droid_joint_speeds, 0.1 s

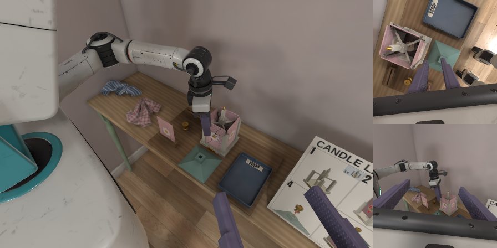R joints 0 38 67 141 -51 85 2, 278 -242 1266, 55 83 -7, 80 -55 -23, 128. L joints 93 24 -88 93 -90 85 18, 492 50 1000, 10 -11 -99, -78 -63 -1, 32. Torso joints 403. Base. Camera 140 -243 1519, 44 51 -74, 73 -68 -4

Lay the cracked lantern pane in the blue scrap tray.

[0.00, 0.00, 0.00, 0.00, 0.00, 0.00, 0.00, 0.00, 0.01, -0.17, 0.01, -0.48, 0.13, 0.16, -0.97, 0.75, 0.000, 0.000, 0.000, 0.00]
